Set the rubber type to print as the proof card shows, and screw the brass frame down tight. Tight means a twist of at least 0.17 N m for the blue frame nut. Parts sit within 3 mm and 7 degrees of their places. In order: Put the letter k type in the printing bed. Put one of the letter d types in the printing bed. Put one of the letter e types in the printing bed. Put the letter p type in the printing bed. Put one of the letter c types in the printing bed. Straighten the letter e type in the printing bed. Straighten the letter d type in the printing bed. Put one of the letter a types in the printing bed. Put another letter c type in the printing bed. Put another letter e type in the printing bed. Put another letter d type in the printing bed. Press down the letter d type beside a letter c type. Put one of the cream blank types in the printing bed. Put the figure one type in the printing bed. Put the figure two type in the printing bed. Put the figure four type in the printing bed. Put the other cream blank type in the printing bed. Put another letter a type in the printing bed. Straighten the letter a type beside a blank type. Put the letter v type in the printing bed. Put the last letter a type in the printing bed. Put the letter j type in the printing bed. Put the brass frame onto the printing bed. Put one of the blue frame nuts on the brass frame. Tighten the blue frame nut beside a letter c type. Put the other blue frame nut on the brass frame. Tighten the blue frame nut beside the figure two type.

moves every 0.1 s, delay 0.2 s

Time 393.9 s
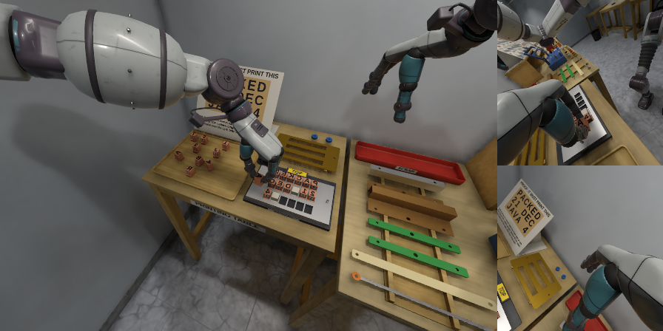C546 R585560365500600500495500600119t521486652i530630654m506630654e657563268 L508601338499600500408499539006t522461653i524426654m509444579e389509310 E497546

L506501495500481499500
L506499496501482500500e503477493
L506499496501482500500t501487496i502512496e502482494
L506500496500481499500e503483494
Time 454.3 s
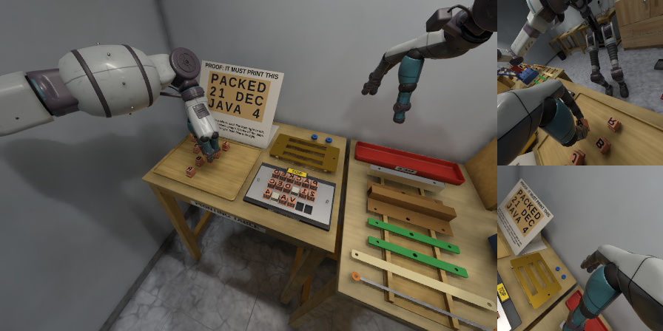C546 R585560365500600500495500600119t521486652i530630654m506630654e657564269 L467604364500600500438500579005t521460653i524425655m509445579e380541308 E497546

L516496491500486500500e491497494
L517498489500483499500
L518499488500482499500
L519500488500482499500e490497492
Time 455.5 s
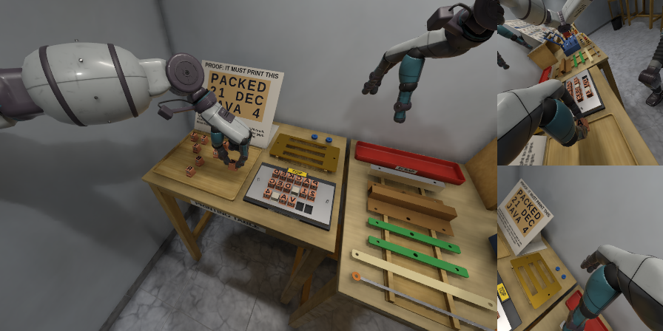C546 R585559365500600500495500600119t521486652i530630654m506630654e657563269 L489600351499600499402499522005t521460653i524425655m509445579e371535301 E497546

L520500487500482499500
L520500487500481499500
L520500487501481500500
L520500487501482500500e509479505
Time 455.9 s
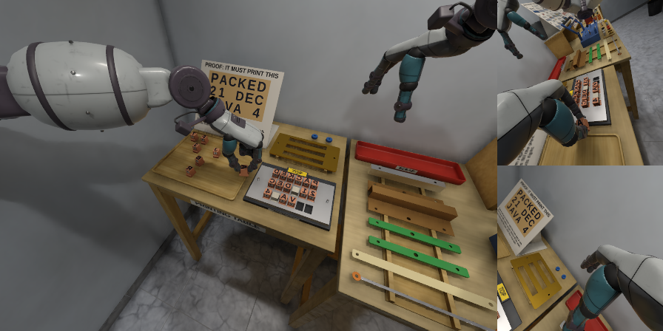C546 R585559365500600500495500600119t521486652i530630654m506630654e657563269 L498600345499600500400499494005t522460653i524425655m509444579e370529301 E497546

L521501487500482499500
L521501487500482499500
L520501487501482500500
L520499488501482500500e516494511
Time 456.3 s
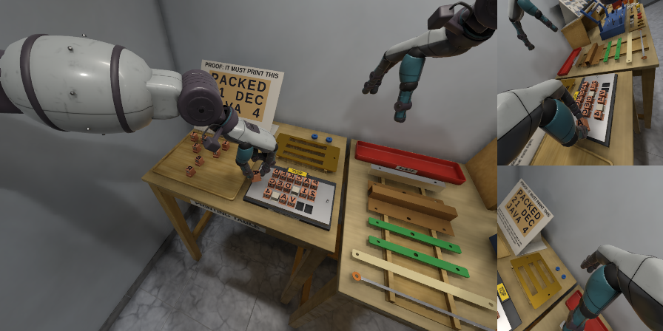C546 R585559365500600500495500600119t521486652i530630654m506630654e657563269 L506600340499600499405499467005t522460653i524425655m509444579e374521303 E497546

L520499487501482500500
L521499487501481499500
L521501487502481499500
Re500499500 L520501488503482499500e527505517
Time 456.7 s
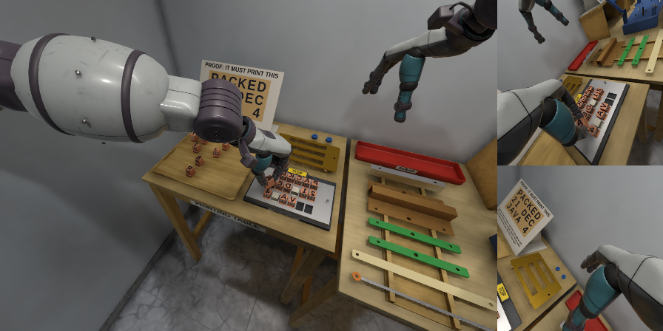C546 R585559365500600500495500600119t521486652i530630654m506630654e657563269 L515600335499600500417499444005t522460653i524425655m509444579e381519308 E497546

L520500488503482499500
L520501487502481499500
L520501487502482499500
L519499489503483499500e537504517
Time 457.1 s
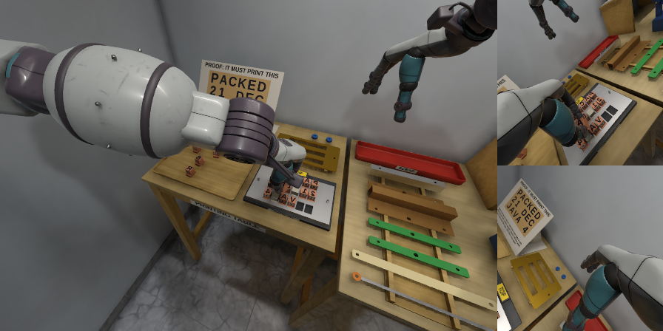C546 R585559365500600500495500600119t521486652i530630654m506630654e657563269 L523600330501600503436503423005t522460653i524425655m509444579e392521314 E497546

L517500489502484499500
L514502490502487499500
L510503493502490499500
L507505495502493499500e519503506
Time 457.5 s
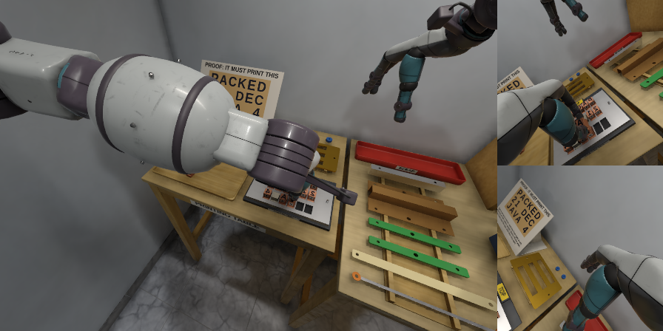C546 R585559365500600500495500600119t521486652i530630654m506630654e657563269 L531600325503600506457506410005t522460653i524425655m509444579e406524321 E497546

Re499501500 L504507496502496499500
L502507498
L500506499
hold
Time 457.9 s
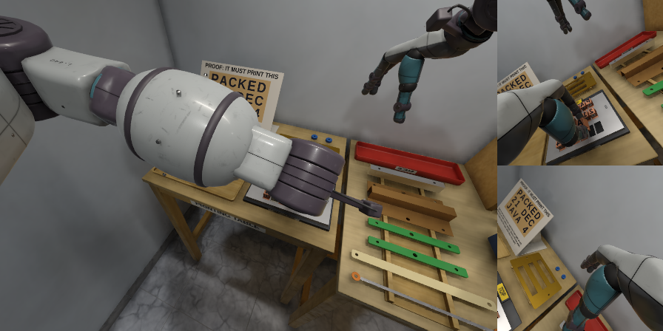C546 R585560365500600500495500600119t521486652i530630654m506630654e657564269 L535602323504600509468510406005t522460653i524425655m509444579e414527324 E497546

hold
hold
L500500501500500501500
L501501502500500502500
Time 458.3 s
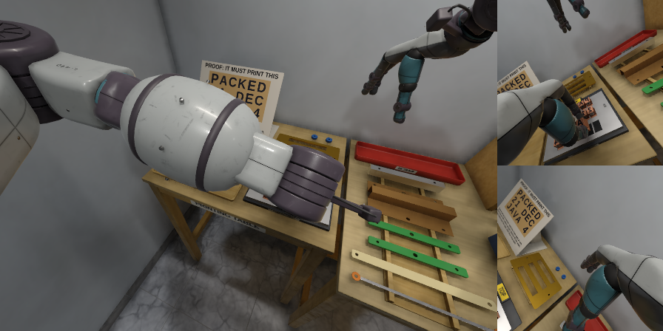C546 R585560365500600500495500600119t521486652i530630654m506630654e656564269 L535604322504599509468510406005t522460653i524425655m509444579e415528324 E497546

L502502503500500502500
L502502503500499502500
L501503502500499502500
L500504501
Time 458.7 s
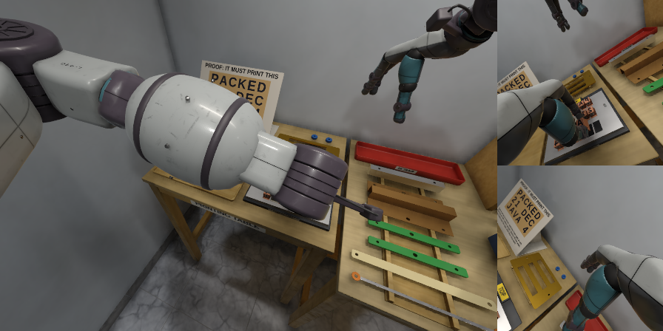C546 R585560365500600500495500600119t521486652i530630654m506630654e656564269 L535604323502600509468509406005t522460653i524425655m509444579e416528325 E497546

L499505500
L499505500
L499506500
L500506500
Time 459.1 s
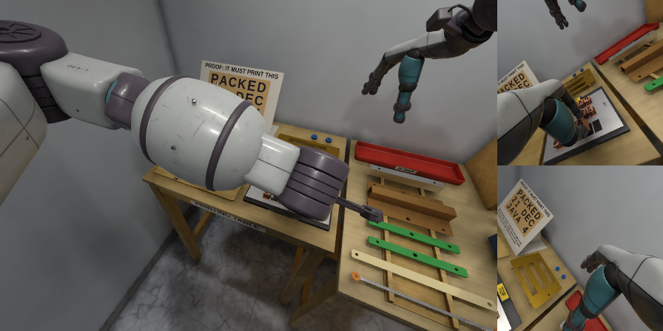C546 R585560365500600500495500600119t521486652i530630654m506630654e656564269 L535606324500600509468509406005t522460653i524425655m509444579e418529325 E497546

L500506500
L500506500
L500505500e502500500
L500503500
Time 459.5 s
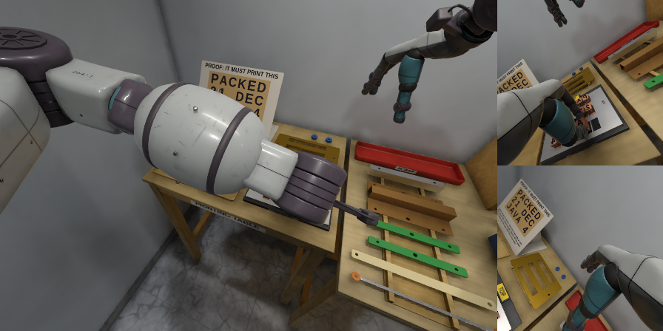C546 R585560365500600500495500600119t521486652i530630654m506630654e656564269 L535609324500600509468509406005t522460653i524425655m509444579e418530325 E497546

L500502500
hold
L499502500
L500500501
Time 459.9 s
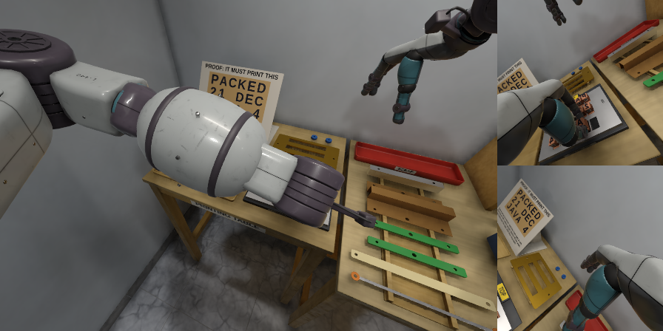C546 R585560365500600500495500600119t521486652i530630654m506630654e657564269 L535610324500600509468509406004t522459652i524424655m509444579e418531325 E497546

hold
hold
L500501500
hold
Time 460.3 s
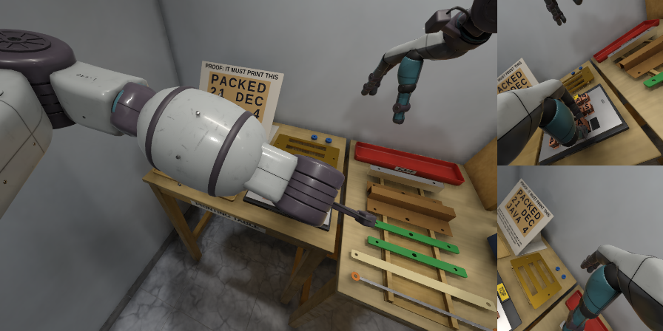C546 R585560365500600500495500600119t521486652i530630654m506630654e657564269 L535610324500600509468509406004t523459652i524424655m509444579e418531325 E497546

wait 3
L500500500
L500500499
hold
L500501499
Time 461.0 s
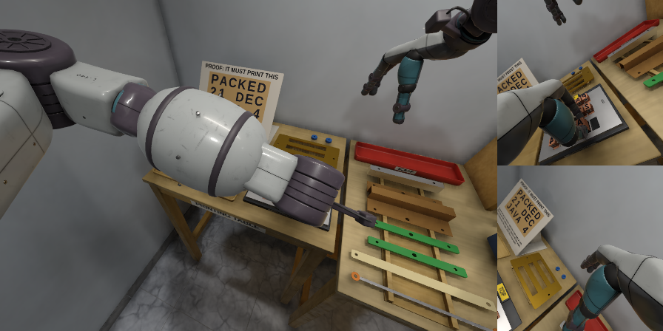C546 R585560365500600500495500600119t521486652i530630654m506630654e657564269 L535610324500600509468509406004t523459652i524424655m509444579e418531325 E497546

L500502500
L500502500
L500503500
hold
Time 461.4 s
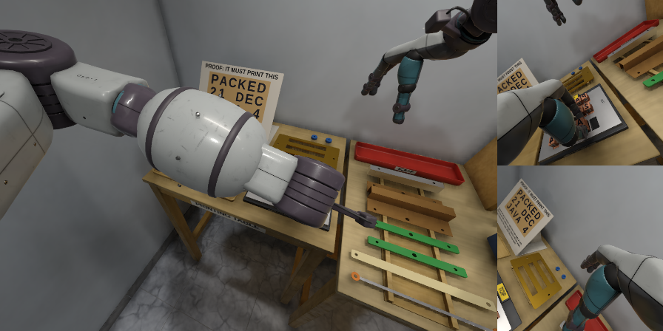C546 R585560365500600500495500600119t521486652i530630654m506630654e657564269 L535610324500600509468509406004t522459652i524424655m509444579e418532325 E497546

L500500500
hold
hold
hold
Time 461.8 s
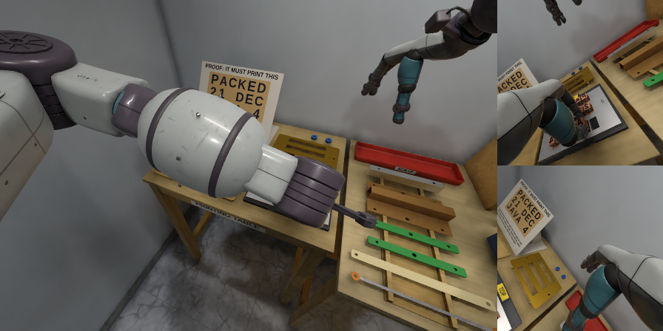C546 R585560365500600500495500600119t521486652i530630654m506630654e657564269 L535610324500600509468509406004t522459652i524424655m509444579e418532325 E497546

hold
hold
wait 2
L500500499
hold
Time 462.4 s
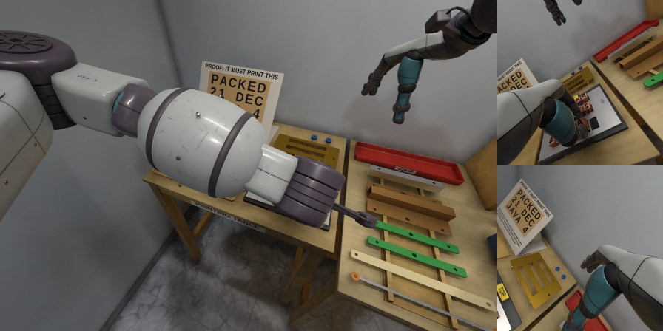C546 R585560365500600500495500600119t521486652i530630654m506630654e657564269 L535610324500600509468509406004t523459652i524424655m509444579e418532325 E497546

L500500498
hold
L500501499
hold
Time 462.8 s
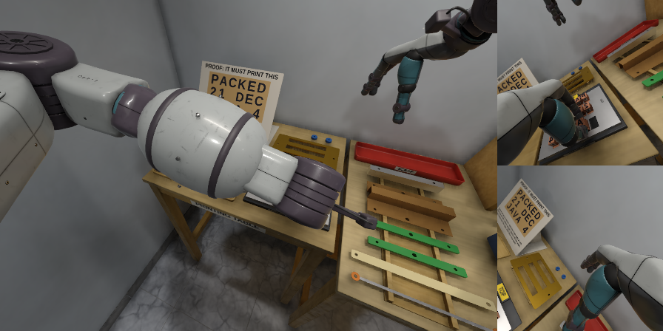C546 R585560365500600500495500600119t521486652i530630654m506630654e657564269 L535610323500600509468509406004t523459652i524424655m509444579e418532325 E497546

L500501500499500501500
L500501500
L500501500499500500500
L500501500498500500500
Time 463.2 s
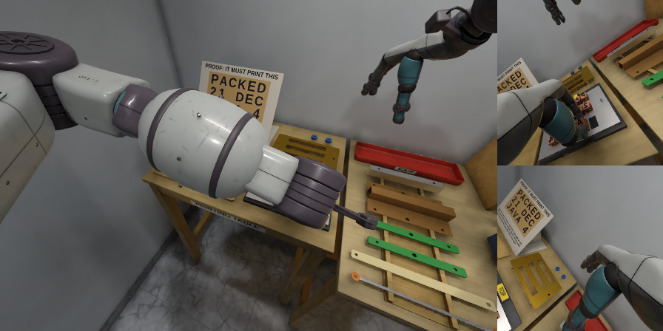C546 R585560365500600500495500600119t521486652i530630654m506630654e657564269 L535611323500600509468508405004t523459652i524424655m509444579e418532325 E497546

L500502500
L500502500498500501500
hold
hold
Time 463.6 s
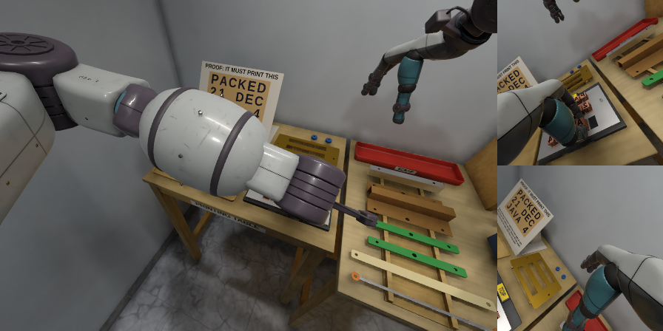C546 R585560365500600500495500600119t521486652i530630654m506630654e657564269 L535611323499600507468506405004t522459652i524424655m509444579e418532325 E497546

L499501500
hold
hold
L500501501
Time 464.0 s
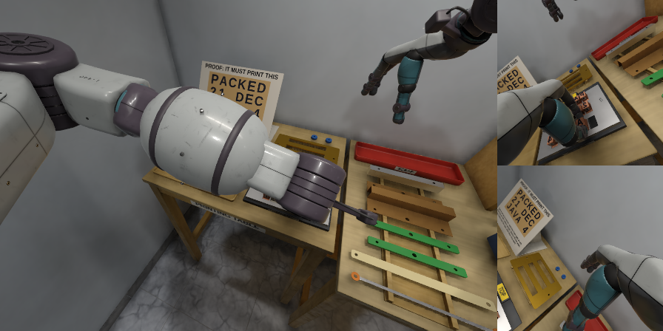C546 R585560365500600500495500600119t521486652i530630654m506630654e656564269 L535611323499600506468505405004t522459652i524424655m509444579e418532325 E497546

L500502501499500501500
hold
L500501500
hold
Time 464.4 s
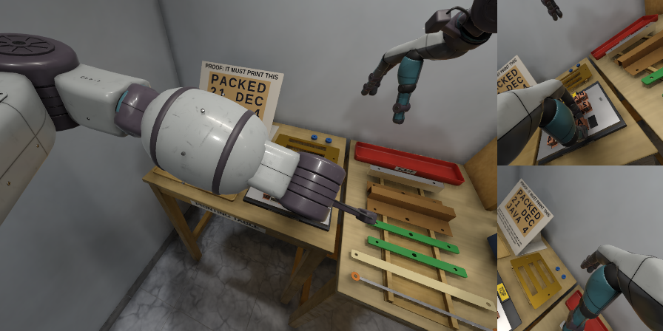C546 R585560365500600500495500600119t521486652i530630654m506630654e657564269 L535612323498600505468504405004t522459652i524424655m509444579e418532326 E497546

hold
Lt502491498i501512497
Lt501496499i501505499
Lt500501500i501500500
Li500499500
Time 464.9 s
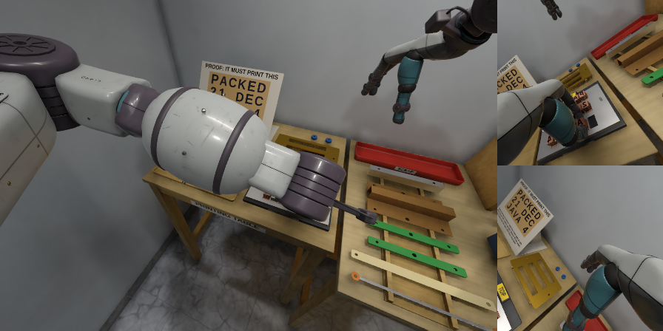C546 R585560365500600500495500600119t521486652i530630654m506630654e657564269 L535612323498600505468504405005t522459652i524424655m509444579e419532326 E497546

hold
Lt500501500i499499500
Lt500502500i499498500
Lt501503500i500497500
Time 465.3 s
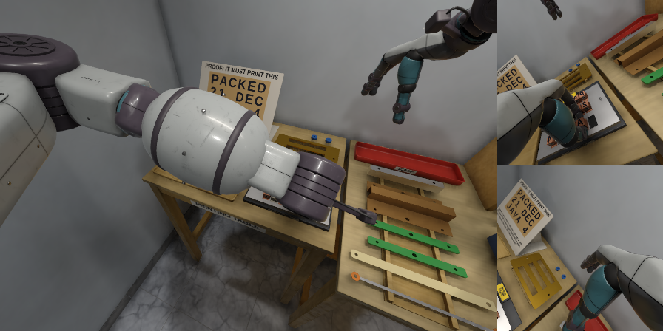C546 R585560365500600500495500600119t521486652i530630654m506630654e657564269 L535612323498600505468504405007t522461653i524422655m509444579e419533326 E497546

Lt500502500m500500501
Lm500501505
Lt499501500m500501507
Lm500501506
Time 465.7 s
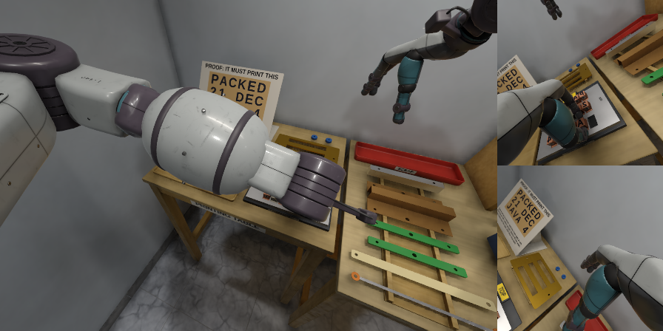C546 R585560365500600500495500600119t521486652i530630654m506630654e657564269 L535612323498600505468504405011t522464653i524420655m509444580e419533326 E497546

hold
hold
L500499501
L499497501
